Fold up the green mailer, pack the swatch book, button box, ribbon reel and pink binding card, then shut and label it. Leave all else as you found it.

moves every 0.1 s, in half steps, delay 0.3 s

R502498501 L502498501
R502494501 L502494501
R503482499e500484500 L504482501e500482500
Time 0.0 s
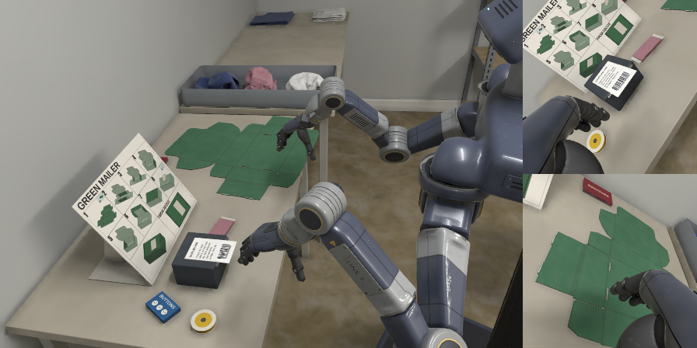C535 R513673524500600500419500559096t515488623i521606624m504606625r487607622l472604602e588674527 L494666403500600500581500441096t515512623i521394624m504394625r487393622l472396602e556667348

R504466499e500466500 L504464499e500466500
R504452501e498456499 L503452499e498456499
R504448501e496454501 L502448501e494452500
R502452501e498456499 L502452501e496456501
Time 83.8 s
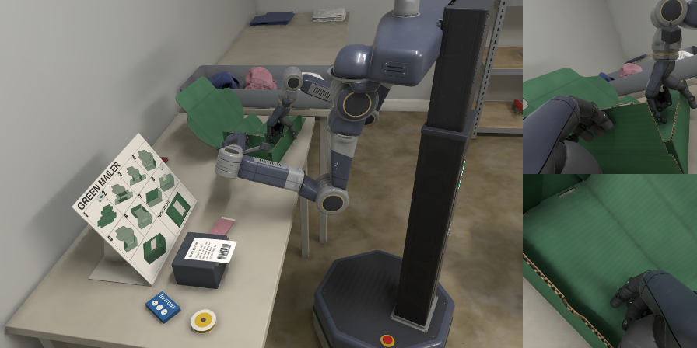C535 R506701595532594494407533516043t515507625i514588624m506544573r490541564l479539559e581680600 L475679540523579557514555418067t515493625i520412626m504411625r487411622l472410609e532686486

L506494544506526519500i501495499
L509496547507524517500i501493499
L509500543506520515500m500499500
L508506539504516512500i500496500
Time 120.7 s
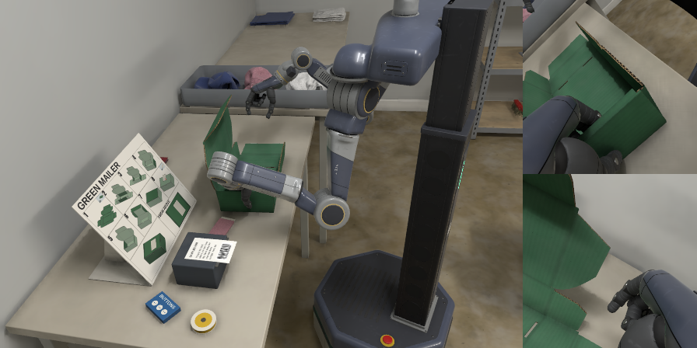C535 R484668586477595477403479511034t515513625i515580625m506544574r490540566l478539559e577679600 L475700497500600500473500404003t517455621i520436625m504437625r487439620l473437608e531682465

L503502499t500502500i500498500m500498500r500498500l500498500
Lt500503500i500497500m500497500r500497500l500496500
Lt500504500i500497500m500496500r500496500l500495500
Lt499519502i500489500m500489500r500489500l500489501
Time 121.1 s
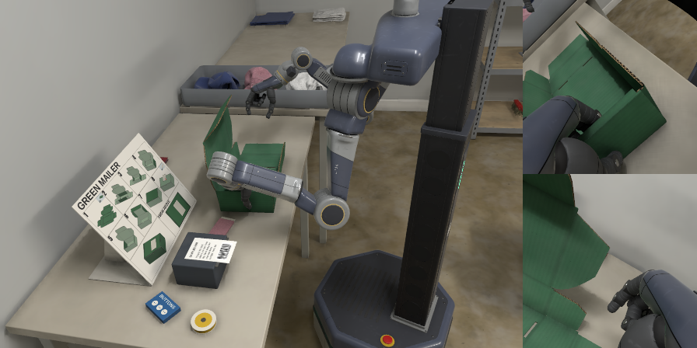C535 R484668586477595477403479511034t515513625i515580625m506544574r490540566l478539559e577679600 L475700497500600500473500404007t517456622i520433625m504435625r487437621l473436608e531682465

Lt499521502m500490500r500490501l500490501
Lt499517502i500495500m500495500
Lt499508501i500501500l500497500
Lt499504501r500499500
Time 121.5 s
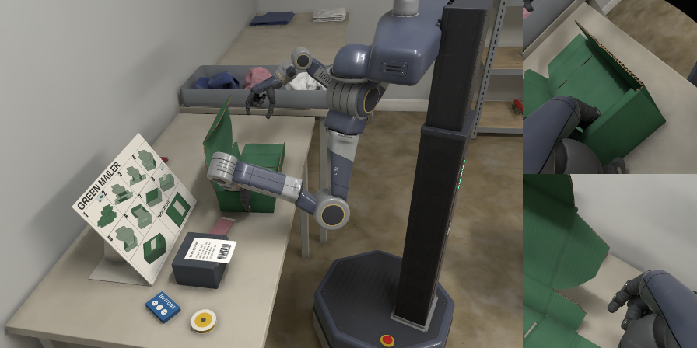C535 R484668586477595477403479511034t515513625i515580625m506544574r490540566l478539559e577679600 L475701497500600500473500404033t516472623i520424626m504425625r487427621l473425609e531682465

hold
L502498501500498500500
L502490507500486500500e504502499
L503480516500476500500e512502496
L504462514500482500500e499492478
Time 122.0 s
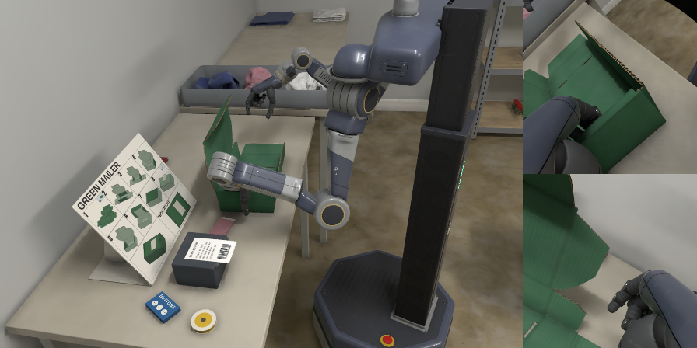C535 R484668586477595477403479511034t515513625i515580625m506544574r490540566l478539559e577679600 L475701497500600500473500404042t515481625i520424626m504425625r487425622l473422609e531682465

L504444506e481480458
L503438497e470472446
L501442492e469466441
L489454484e470464444
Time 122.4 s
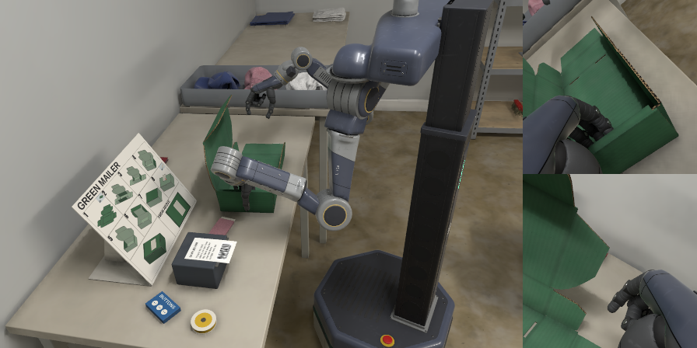C535 R484668586477595477403479511034t515513625i515580625m506544574r490540566l478539559e577679600 L475694499500600500486500401042t515481625i520424626m504425625r487425622l473422609e530680460

L479468476e474464451
L483484482e484476471
Le495492490
hold
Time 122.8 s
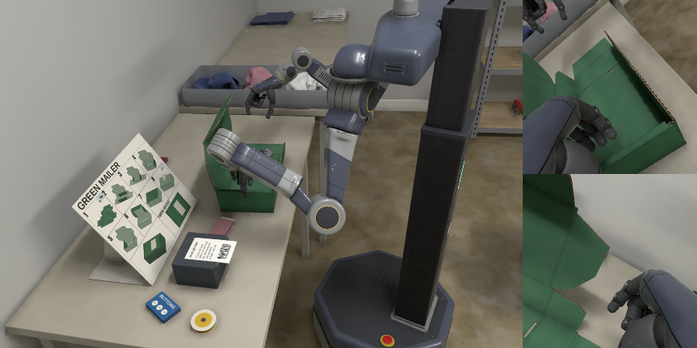C535 R484668586477595477403479511034t515513625i515580625m506544574r490540566l478539559e577679600 L472682496500600500485500401042t515481625i520424626m504425625r487425622l473422609e524673448

hold
hold
hold
L503498499
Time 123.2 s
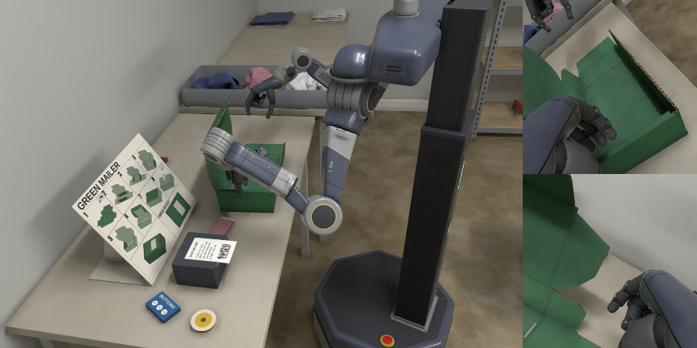C535 R484668586477595477403479511034t515513625i515580625m506544574r490540566l478539559e577679600 L471682495500600500485500401042t515481625i520424626m504425625r487425622l473422609e523671447

L503500497
hold
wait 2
L503506492500498500500
L503514486e514500490
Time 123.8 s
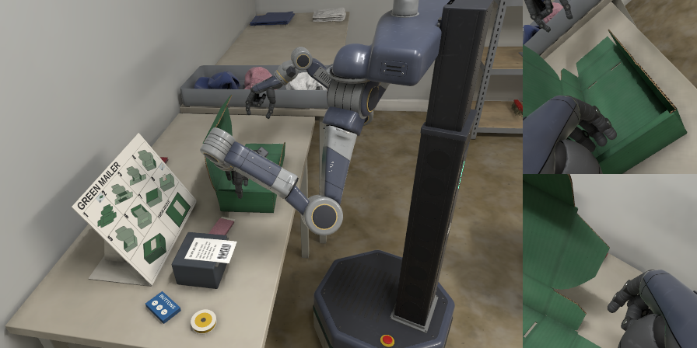C535 R484668586477595477403479511034t515513625i515580625m506544574r490540566l478539559e577679600 L471682494500600500485500401042t515481625i520424626m504425625r487425622l473422609e523672447

L501520490e513496485
L501520496e511498491
L503524497i501500500e511504499
L503530497m500499501
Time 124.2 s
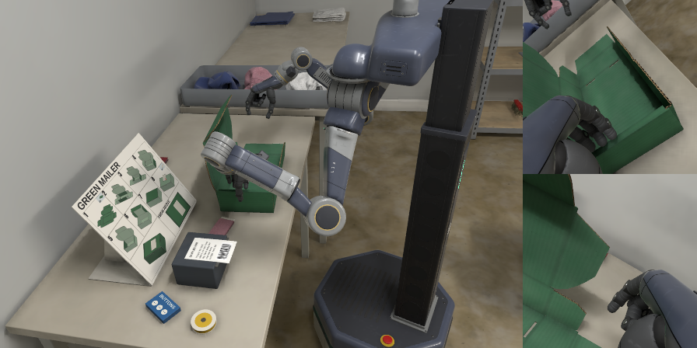C535 R484668586477595477403479511034t515513625i515580625m506544574r490540566l478539559e577679600 L471685493500600500486500401042t515482625i520425625m504425624r487425622l473422609e526671445

L502530494m500498502
hold
Lm500497504
Li501497502m499496504
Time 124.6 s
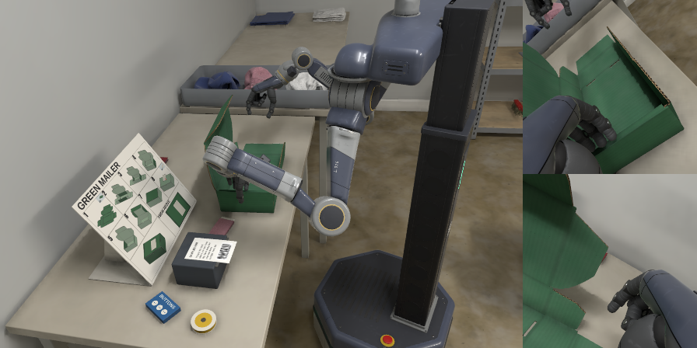C535 R485668586477595477403479511034t515513625i515580625m506544574r490540566l478539559e577679600 L472685493500600503486503401040t515482625i520427624m504427623r487425622l473422609e527672445

R494504498 L500522494t500504500i501493502m499491505r500495500l500496500
R471526499500496500500 L502502494t500510500i502484501m499482504r500489500l500492500
R443550500500490500500 L504478499492500499500i502483500m499481503l500494500e489482482
R430558502500490500500 L513472530496494507500i500492500m500482502e496482480
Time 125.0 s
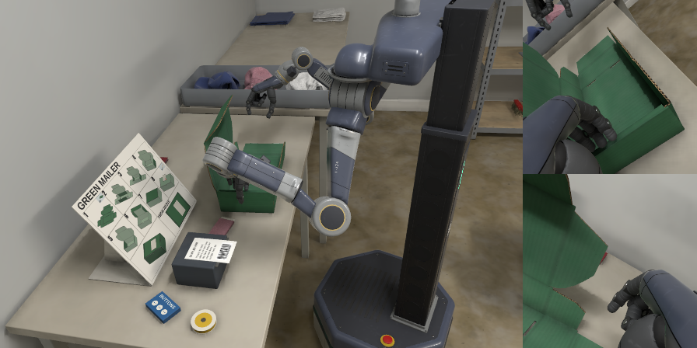C535 R484668586477595477403479511034t515513625i515580625m506544574r490540566l478539559e577679600 L472685493500600503486503401041t515482625i520426625m504426624r487423622l473421609e527672445

R434558503501490503500 L523474558498488512500i499501500m501499499l500497500e506500500
R449562502501492503500 L535484579499486516500i499504500m501506499e513522525
R463566496499496502500 L540494589500484519500m500507499e518530540
R478564490 L537506584501486517500m500504499
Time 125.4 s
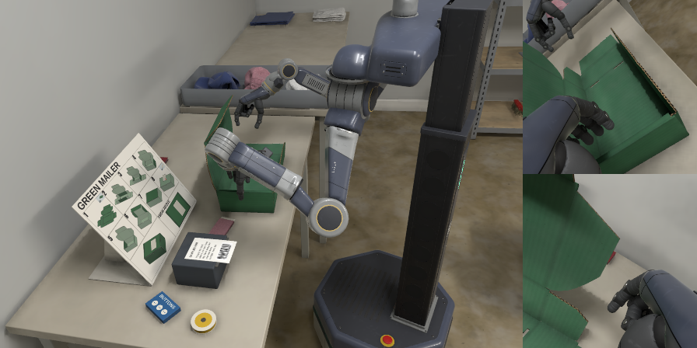C535 R470681586479595476402479503034t515513625i515580625m506544574r490540566l478539559e573677601 L473681498496600500491500400067t515491625i521411626m504407627r487414622l473414609e527670443

R490554486 L531520570502488513500e537540559
R498532474 L522544541501492509500e561544565
R504510463 L513562517
R505500474 L507554504
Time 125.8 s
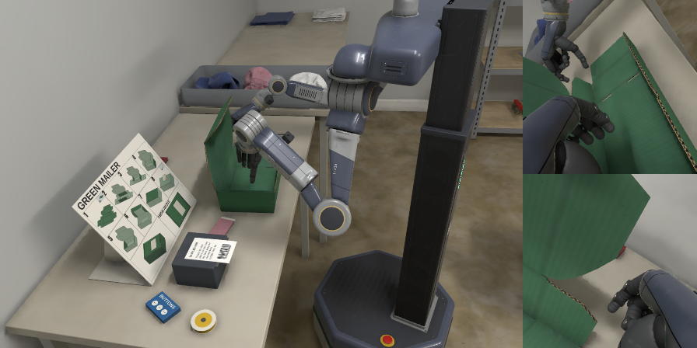C535 R464694584480595475402479501034t515513625i515580625m506544574r490540566l478539559e573678599 L480683517483599499502499400062t515492625i521414626m504415625r487414622l473412609e533678453

L500536500499500502500e543520559
R501500498 L498530499e547526617
L502530501500500500500e547520649
L506534502e538504633
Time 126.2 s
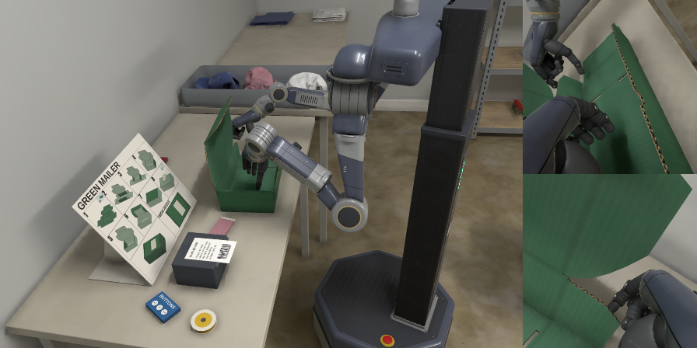C535 R464696579479595475402479502034t515513625i515580625m506544574r490540566l478539559e574678598 L481695519481598499504499400062t515492625i521414626m504415625r487414622l473412609e546685466

L506540500e528494594
L501544498e520492553
L501542498e518494527
L501540496e514496515
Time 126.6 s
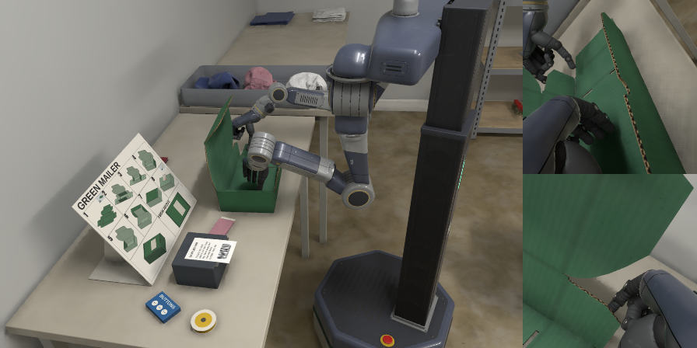C535 R464696579479595475402479502034t515513625i515580625m506544574r490540566l478539559e574678597 L481702519481598499504500400062t515492625i521414626m504415625r487414622l473412609e555686495

L497544495e511498510
R496502501 Lt503500500i502499501
Lt505500500
Li504498501
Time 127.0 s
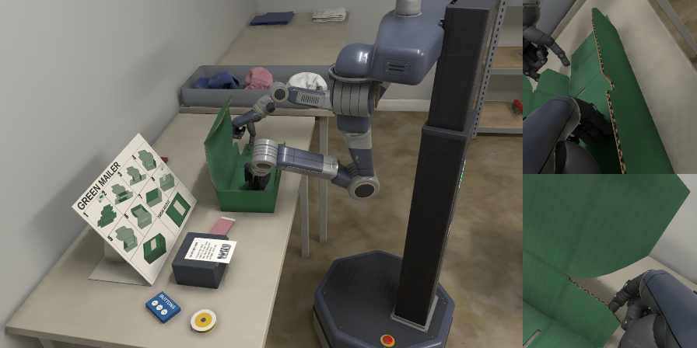C535 R465696579479594475402478502034t515513625i515580625m506544574r490540566l478539559e574678597 L482704520479598500504501400062t511492624i517415624m504415625r487414622l473412609e557685499

L494542494496500494500t506500501
Lt507500501i505498501
R494502500 L493542496t508500502i505498502
R490502499 Lt509500502i506498502
R491502497 Li506498502
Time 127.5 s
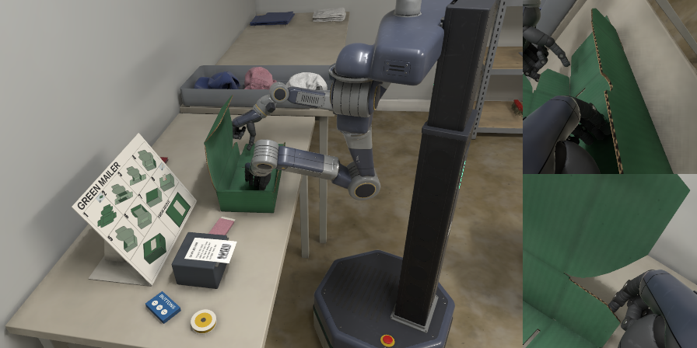C535 R465696579479594475402478502034t515513625i515580625m506544574r490540566l478539559e574678598 L482704519479598501504502400062t511492623i517415624m504415625r487414622l473412609e558685499

Lt510500501i507497502
Li507497501
Lt510500500i507497501
Lt510500500i508497501
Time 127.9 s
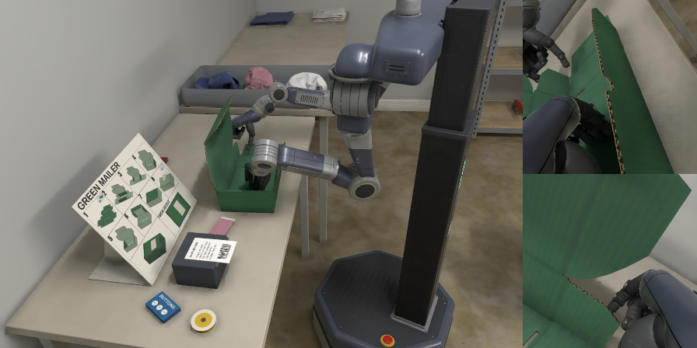C535 R464696579479594475402478502034t515513625i515580625m506544574r490540566l478539559e573678598 L482704520479598501504502400062t512492625i519416625m504415625r487414622l473412609e557685498

R517498499 Li508497501
R546494496 Lt510500501i508497501
R557498488502496501500 Lt510500501i508497501
R553502480504494501500 Lt510500501
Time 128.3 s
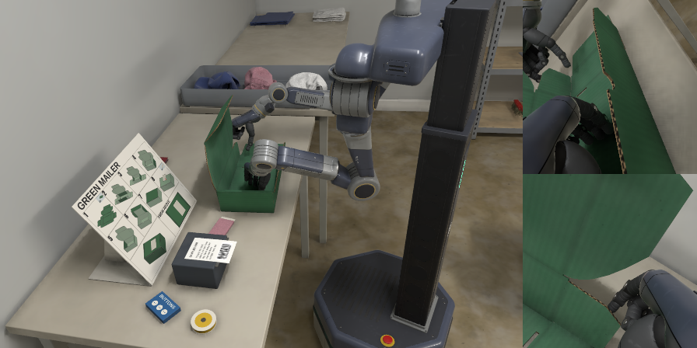C535 R467695579479595475402478502034t515513625i515580625m506544574r490540566l478539559e574679597 L482704519479598501504502400062t514492624i520415625m504415625r487414622l473412609e557686498

R545504467508490501500 Lt511501501
R537504453513488498500 Li508496501
R523504444515486499500
R510508440515486501500i500498501
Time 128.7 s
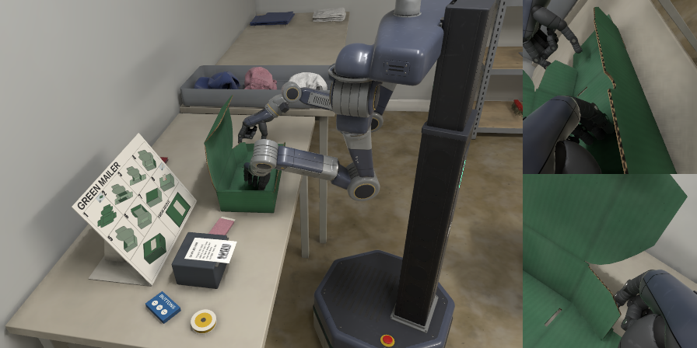C535 R479695574479595479403477495035t515513625i515582625m506544574r490540566l478539559e585683592 L482704519479598501504502400062t514492625i521415625m504415625r487414622l473412609e557686498

R494508441516488503500 Lt511501500
R483504444515492505500 Li508496500
R469504447515496507500i501499500e468490508
R458504450515498507500 Lt511501500
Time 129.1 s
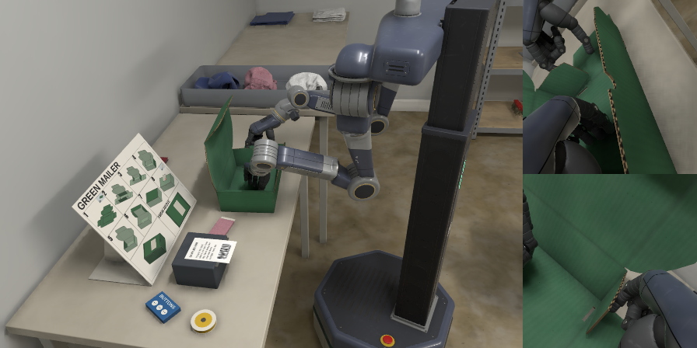C535 R480696561478597488404477484034t515513625i514580626m506544574r490540566l478539559e585684590 L482704519479598501504502400061t514492625i521415626m504415625r487414622l473412609e557686498

R465504467509498503500i501501500 Lt512501500i508496501
R484502486
Lt512501501
Ri500502499 Lt512502501
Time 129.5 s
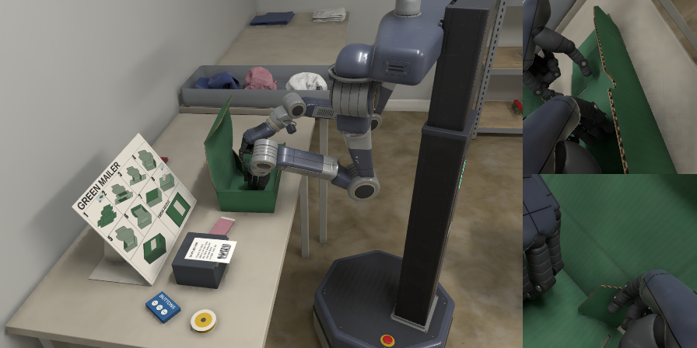C535 R474697553475597496405475480033t515513625i515578626m506544574r490540566l478539559e577682591 L482704519479598501505502400062t514491624i521415625m504415625r487414622l473412609e557686498

R509500516496502499500
R525500534491502495500
R494502494502500501500i499502500 L498502499500500500500r500501500
hold
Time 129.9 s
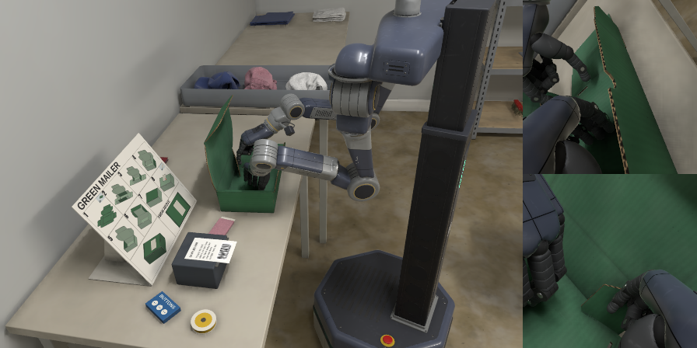C535 R476697555476597494405475481034t515513625i516580625m506544574r490540566l478539559e578682591 L482704519479598501504502400062t515491624i521415625m504415625r487414622l473412609e557686498

R490498486502498501500 Lt504500500i501500500
Lt499498500i495503500
Lt497498500i496504500
Lt494497500i495501500m500501500r500499500
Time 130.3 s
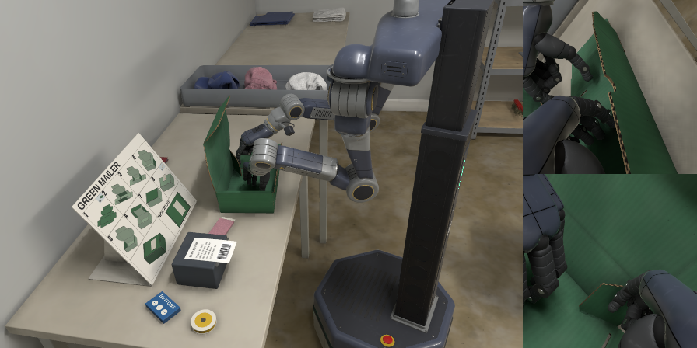C535 R474697554475597495405475480034t515513625i515581625m506544574r490540566l478539559e578682591 L481703520479598500504501400066t524494625i528411626m504415625r487415622l473412609e557686497

Lt494483499i496507500m500504500
Lt495470496i497513499m500508499
R502502501i501500501 Lt498471496i499514499
R511502512495498496500 L499508497t499491498i500509499m500502499
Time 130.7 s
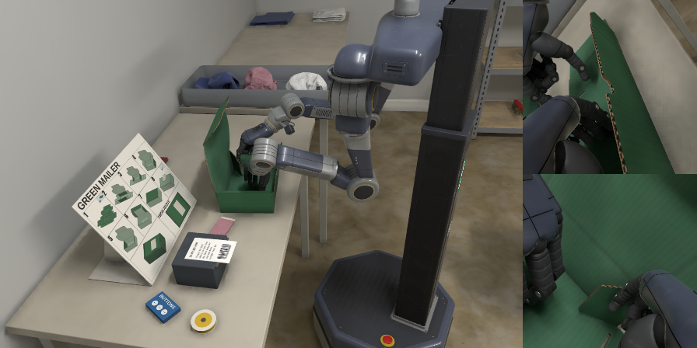C535 R474697554475597495405475480034t515513625i515581625m506544574r490540566l478539559e578682591 L482703519479598500504501400055t518486624i521415626m504417625r487414622l473412609e557686498

R520502528489498494500 L501514498t498521503i501497500m500496501r500503500l499501500
R523500539485500493500 L501522496t498525503i501492500m500493501r500501500l499500500
R521496543487502494500 L500526494t499521502i501491501e508498501
R519474551493502496500 L496528492t500524502i502489501l500499500
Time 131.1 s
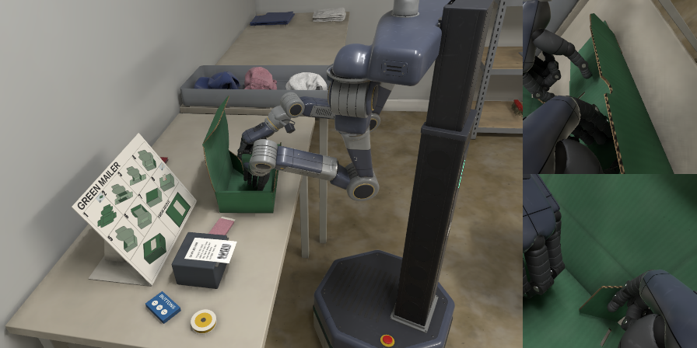C535 R477697558478597490405476481034t515513625i516581626m506544574r490540566l478539559e580682591 L482704520478598502504503400036t515472623i520422625m504419625r487415622l472413610e558685499

R518446554498502499500i499500499 L496528492t501527501i503487501
R526440542500506506500 Lt501530501i503486501
R540450524501510515500 Lt502532500i504485501
R558464509501514522500 Lt504530499i504484500
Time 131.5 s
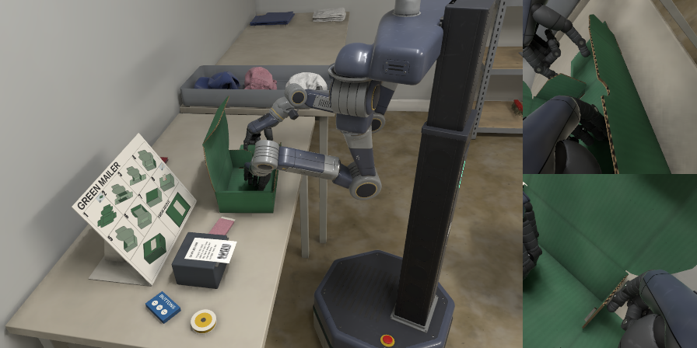C535 R482688569478597485404476484034t515513625i515580625m506544574r490540566l478539559e583683593 L482704520478597502505503400045t513479623i519421625m504415625r487415622l472412609e559685499

R571472501502518526500 Lt505527498i504483500
R564488498502518526500 Lt506515498i504483500
R549508498502514520500 Lt505504499i505484500
R528536497501508511500 Lt503499500
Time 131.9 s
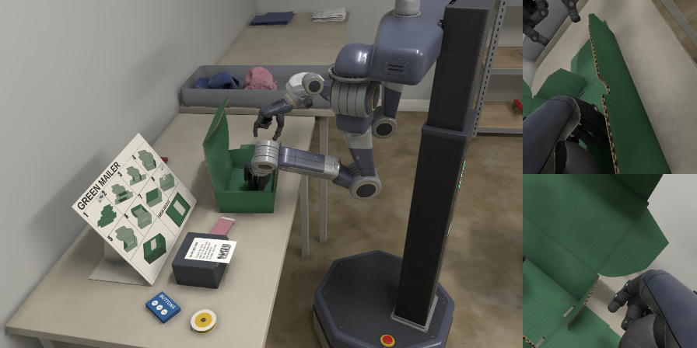C535 R493681571463592489408462493034t515513625i515581625m506544574r490540566l478539559e600687581 L482704519478597502505503400075t514506623i520418625m504415625r487415622l472412610e558685498

R508560494501504504500 Lt503495501i505485500
R497552495 Lt503491502i506485500
R496524499 Lt504486501
Lt504485501
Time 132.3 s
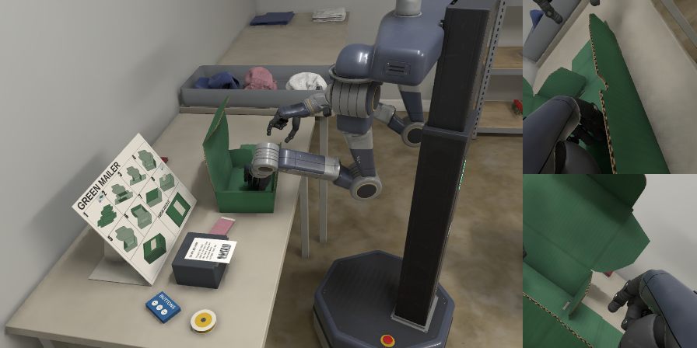C535 R500689570453588493412452500034t515513625i515581625m506544574r490540566l478539559e617685564 L482704518478597503505504400078t515508622i520415625m504415625r487415622l472412610e558685498

Lt503486500
Lt503487500
Lt503488500i506489500
Lt503489500i506490500
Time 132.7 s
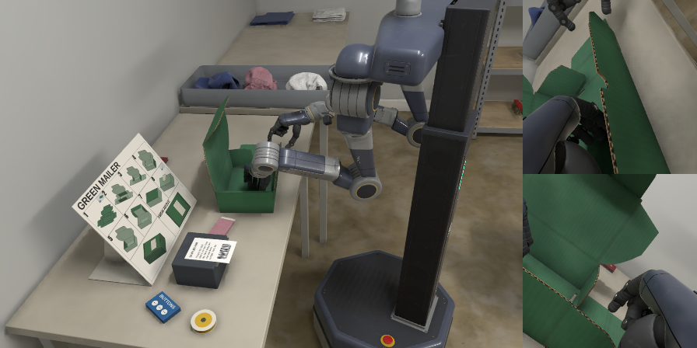C535 R500690570452588493412452499034t515513625i515581625m506544574r490540566l478539559e618684564 L482704518478597501505503400072t515501624i521413625m504415625r487415622l472412610e558685498

R498502506 Lt503490500
R497502508 Lt503490500
Lt503489500i505490499
Lt503488500
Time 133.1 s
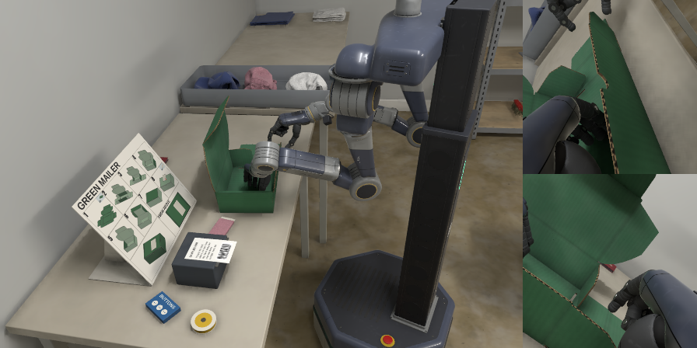C535 R501690570453588493412452500034t515513625i515581625m506544574r490540566l478539559e619684564 L482704518477597502505503400067t515497624i521413626m504415625r487415622l472412610e558685498

Lt503487500i505491499
R489502502499500502500 Lt503486500
R468500508499500504500 Lt503485500
R448496510500500506500 Lt503484500i505492500
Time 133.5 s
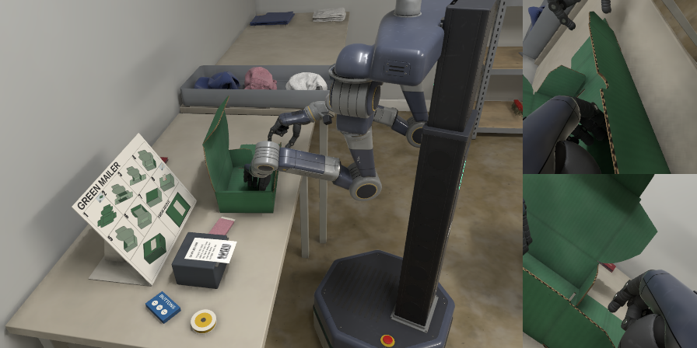C535 R500690570453588493412452500034t515513625i515581625m506544574r490540566l478539559e618684564 L482704518478597501506502400067t515497624i521413625m504415625r487415622l472412610e558685498

R439492505502502507500
R439492492500502506500t500501500 Lt503483500i505493500
R444494477500500506500 Lt503482500
R451496464500498500500t500503500 Lt503481500i505493500
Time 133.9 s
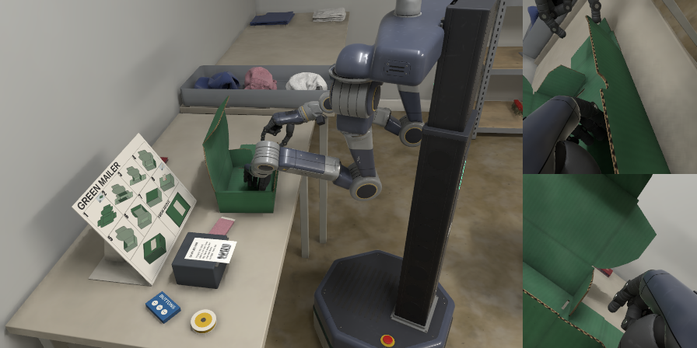C535 R491689571449586493414449500036t515511625i515581625m506544574r490540566l478539559e611686571 L482704518477597501506502400066t515496624i521413625m504415625r487415622l472412610e558685498

R460498451498498489500
R469502443496498480500 Lt504481500i505494500
R481504445496496473500t502503499 Lt504481500
R492506449497496472500 Lt504480500
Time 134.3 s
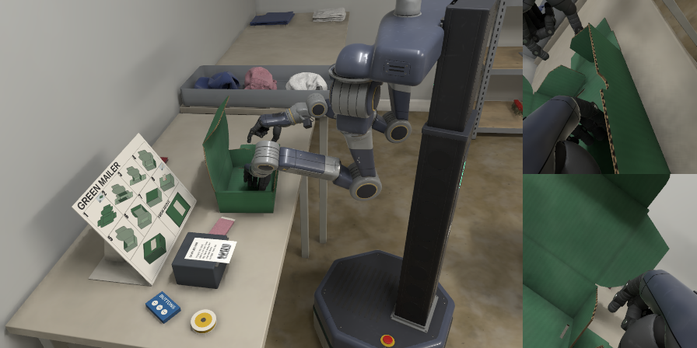C535 R480687561452587492412452499035t514512625i515581625m506544574r490540566l478539559e599687582 L482704518477597501506502400065t514494624i521413625m504415625r487415622l472412610e558685498

R510508446496498473500t502502500 Li505495501
R518508451498498480500e463490511 Lt505480499
R511504474499498489500e481494506 Lt505480499
R501502496t502499500e495498503 Li505495501
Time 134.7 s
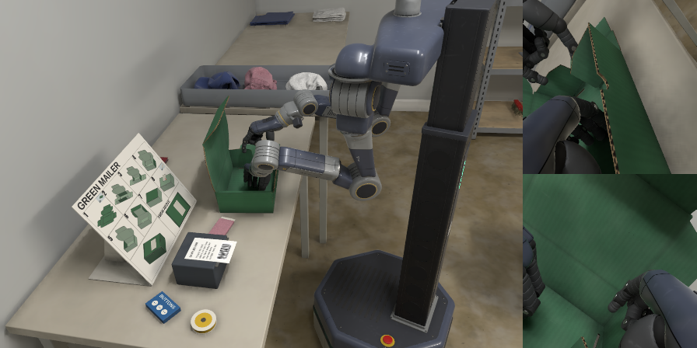C535 R480689551469594489405468498032t514515624i515581625m506544574r490540566l478539559e584684589 L482704518478597500506502400064t514494625i521413625m504415625r487415622l472412610e558685498

hold
R496502511499500502500t501498500 Li505496500
R487498532500502513500t500497500
R483496551501504522500 Lt506484499
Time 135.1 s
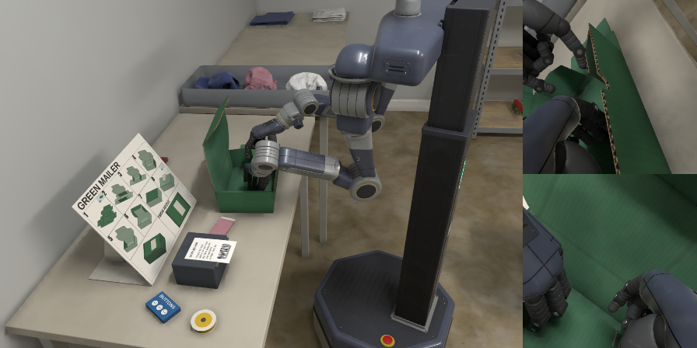C535 R482689547473596489404473497031t516516624i515581625m506544574r490540566l478539559e581683590 L482704518477597501505502400060t514490625i521414626m504415625r487415622l472412610e558685498

R491496558502504524500
R501498559504502527500t499498500 Lt506485499i504496500
R509502560504502527500
R514504553501504522500t499500500
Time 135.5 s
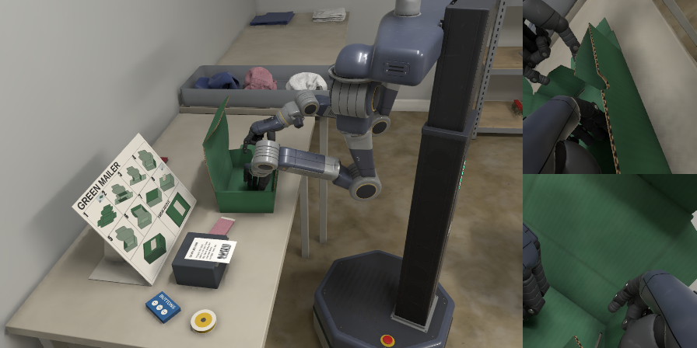C535 R480688556461591491408460499034t516514624i515581625m506544574r490540566l478539559e590685588 L482704518477597501506502400060t514490625i521414625m504415625r487415622l472412610e558685498

R507504530501504511500 Lt507486499i504497501
R499502510
R497502503500500500500 Lt507487499
R497502501
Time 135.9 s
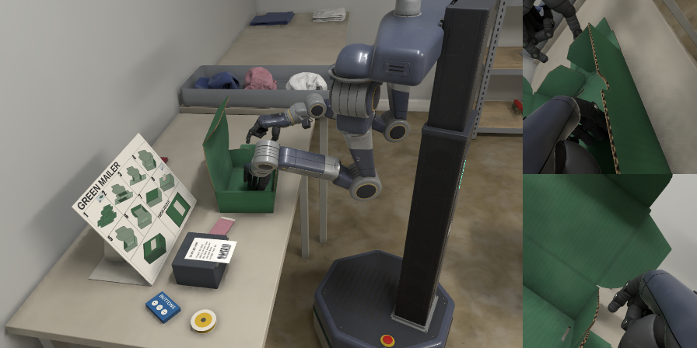C535 R482688567447584493415447500035t515513624i515581625m506544574r490540566l478539559e603687580 L482704518477597500506502400060t514490625i521414625m504415625r487415622l472412610e558685498

R498502499500500500500
Lt508487499
R497502501
R499500515 Li503497500
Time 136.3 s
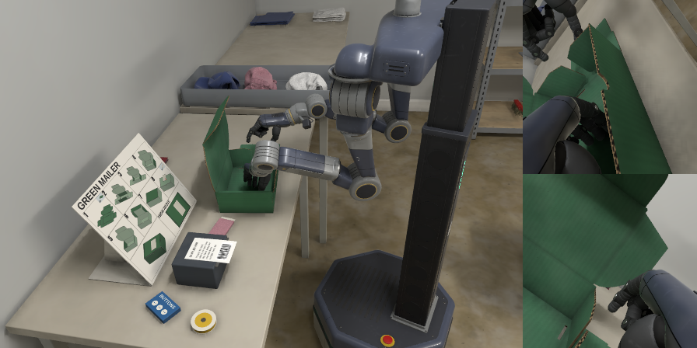C535 R482688567446584493416446500034t515513624i515581625m506544574r490540566l478539559e603687579 L482704518477597501505502400060t514491624i521415625m504415625r487415622l472412610e558685498

R502490549499500496500 Lt508487500
R507488574499500489500
R504498569503498480500 Li503497501
R499508554503498473500 Lt509487500
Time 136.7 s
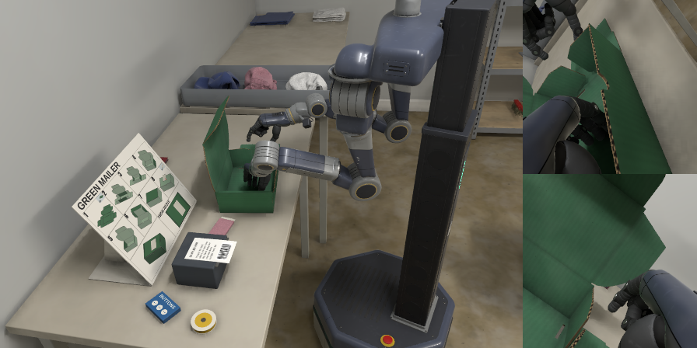C535 R483686571447585493415447500034t515513624i515581625m506544574r490540566l478539559e603687579 L482704518477597501505502400061t514491624i521415625m504415625r487415622l472412610e558685498

R497514547502498469500 Lt509487500
R497518546503498465500
R495518545503498465500
R496518543503498465500
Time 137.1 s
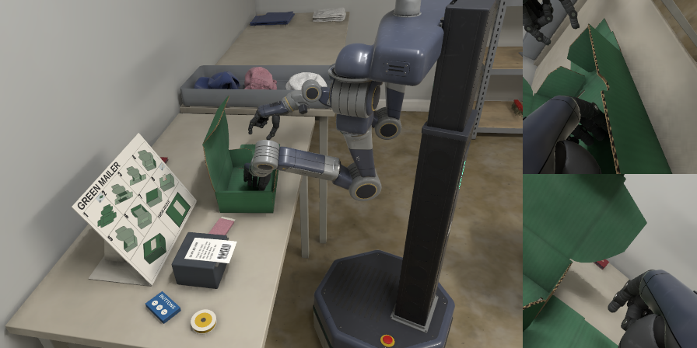C535 R484688584464593494407464498034t515513624i515581625m506544574r490540566l478539559e595686588 L482704519477597501505502400061t514491624i521415625m504415625r487415622l472412610e558685498

R495516545503498465500
R495514547503498465500 Lt510487500
R495514545503498467500
R498520537503498473500
